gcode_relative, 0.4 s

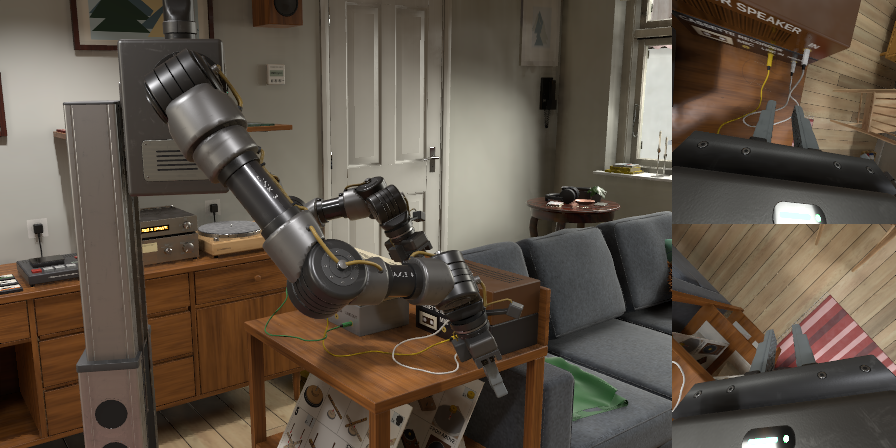R 611 -272 99, 40 -5 -92, -12 -99 0, 24. L 581 113 195, 45 -5 -89, 38 -89 24, 24. Base. Camera 149 -1379 645, 14 97 -20, 99 -15 -1

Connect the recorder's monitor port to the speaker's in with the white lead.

M2
